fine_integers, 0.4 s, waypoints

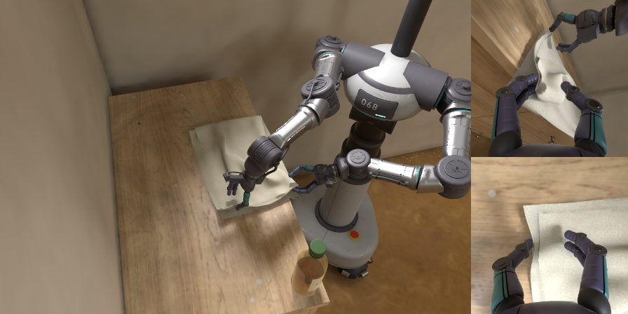R 524 -204 914, 33 -25 -91, -63 -78 -1, 35, tips 0 -24 96, 8 23 97, -8 23 97. L 397 -99 915, 62 -74 -24, -27 -50 82, 27, tips 0 19 96, 8 -19 97, -8 -18 97. Camera 1003 78 1790, -54 -32 -78, -51 86 0
52374,-20431,91361,27764,-9842,6162,3501,0,-2370,9581,760,2261,9657,-760,2259,9655,39683,-9930,91530,19020,1336,8760,2653,0,1927,9608,760,-1877,9677,-760,-1834,9675

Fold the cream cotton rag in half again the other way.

52812,-20419,95189,27762,-9836,6162,3403,0,-2352,9581,760,2277,9649,-760,2265,9660,37189,-5353,92992,19023,1338,8758,2626,0,1953,9592,760,-1956,9676,-760,-1862,9677
